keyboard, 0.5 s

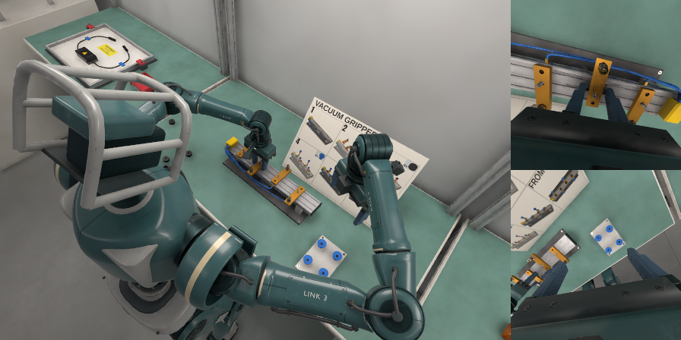R 241 647 387, 0 100 0, 33 0 -94, 110. L 19 837 663, 0 100 0, -72 0 69, 36. Base. Camera 923, 0 80 60, 100 0 0

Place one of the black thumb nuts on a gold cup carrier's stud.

L> a63 r35 w49 q29 z10
